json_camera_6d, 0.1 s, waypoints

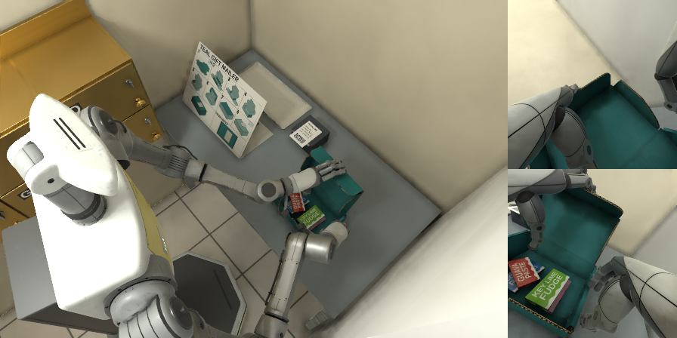R 257 230 1290, -8 33 94, 81 -53 25, 50, tips 13 18 134, 24 83 135, 7 84 135, -11 85 131. L 258 53 1302, 70 10 71, -64 54 55, 104, tips 6 39 115, 24 -142 111, 7 -143 112, -12 -144 108. Base. Camera 2146, -2 -46 -89
{"right": {"position": [0.257, 0.230, 1.290], "rotation": [-0.582, -0.781, 0.225, 0.809, -0.530, 0.254], "gripper": 0.050, "thumb": [0.013, 0.018, 0.134], "index": [0.024, 0.083, 0.135], "middle": [0.007, 0.084, 0.135], "ring": [-0.011, 0.085, 0.131]}, "left": {"position": [0.258, 0.053, 1.302], "rotation": [0.327, 0.838, -0.437, -0.639, 0.537, 0.551], "gripper": 0.104, "thumb": [0.006, 0.039, 0.115], "index": [0.024, -0.142, 0.111], "middle": [0.007, -0.143, 0.112], "ring": [-0.012, -0.144, 0.108]}, "base": [0.000, 0.000, 0.000]}

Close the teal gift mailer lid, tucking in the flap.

{"right": {"position": [0.257, 0.236, 1.298], "rotation": [-0.579, -0.781, 0.234, 0.810, -0.516, 0.279], "gripper": 0.053, "thumb": [0.013, 0.018, 0.134], "index": [0.024, 0.090, 0.136], "middle": [0.007, 0.085, 0.135], "ring": [-0.011, 0.084, 0.131]}, "left": {"position": [0.267, 0.059, 1.322], "rotation": [0.311, 0.845, -0.436, -0.643, 0.524, 0.559], "gripper": 0.103, "thumb": [0.006, 0.039, 0.115], "index": [0.025, -0.140, 0.113], "middle": [0.007, -0.143, 0.113], "ring": [-0.012, -0.143, 0.108]}, "base": [0.001, 0.000, 0.000]}
